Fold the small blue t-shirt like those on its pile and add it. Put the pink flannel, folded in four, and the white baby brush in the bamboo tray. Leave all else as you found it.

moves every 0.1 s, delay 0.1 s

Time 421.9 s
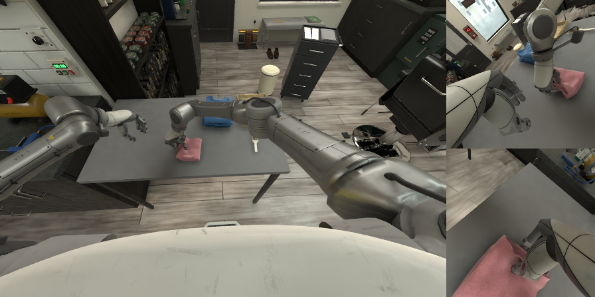C558 R450667358525597500403525498008t515531635i526552635m507556636r489552632e536584331 L415627350501600500454500411035t514474634i525423635m506423636r489423631e357586253

R506485500500500503500t504536487
R507484499500500504500t505536487i494484492m499488494
R509483499500500504500t505536487m499487494
R509484499500500504500t505536487
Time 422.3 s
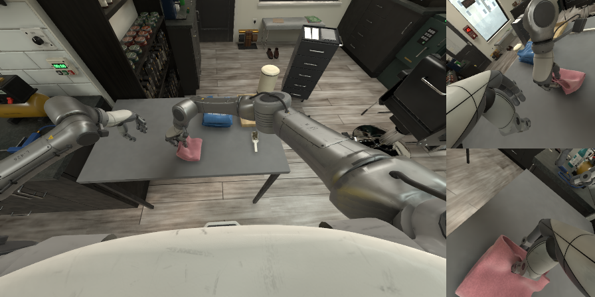C558 R452661358521598501402521499007t515531635i527552635m507556637r489552632e542582334 L415627350501600500454500411035t514474634i525423635m506423636r489423631e357586253

R510485500500500504500t505536487
R510487499499500504500t505536486
R509490499499500503500t505536486m497486493
R507493499499500502500t505536486
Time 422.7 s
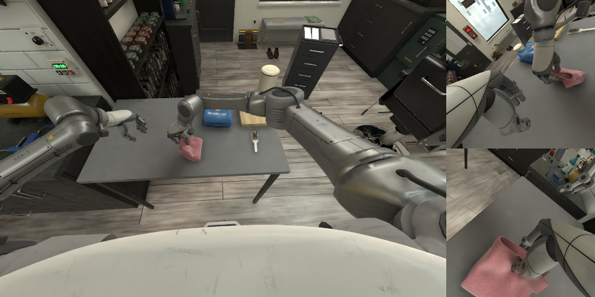C558 R455656358515599500401515499007t515532635i527553635m508557637r489552632e550579336 L414627350501600500454500411035t514474634i525423635m506423636r489423631e357586253

R505496499t505536486
Rt505536486
R501499499t505536486
Rt505536486
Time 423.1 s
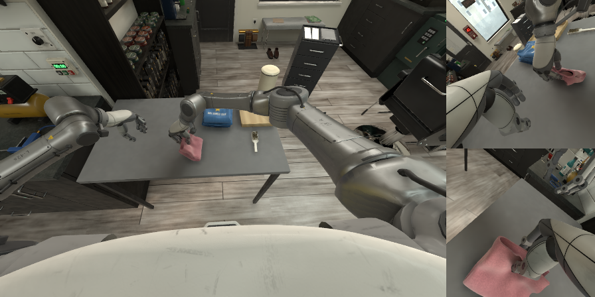C558 R456655358514599500401514499006t515532635i528553635m504556637r489552631e553579337 L414627350501600500454500411035t514474634i525423635m506423636r489423631e356586253

Rt505536486
Rt505536486
Rt505536486
R500499498t505536486
Rt505536486
Rt505536486
Rt505536486
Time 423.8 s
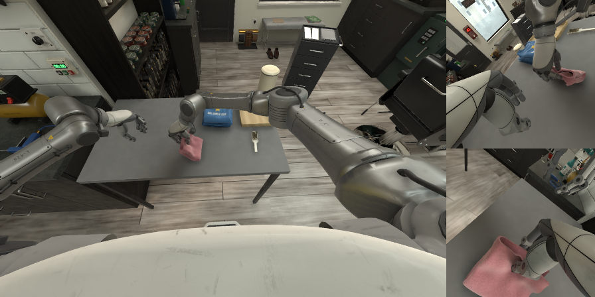C558 R456655358514599500401514499006t515532635i528553635m504556637r489552631e552579337 L414627350501600500454500411035t514474634i525423635m506423636r489423631e357586253

Rt505536486
Rt505536486e498495501
Rt505536486e494481505
Rt505536486e491471507
Rt505536486e487467507
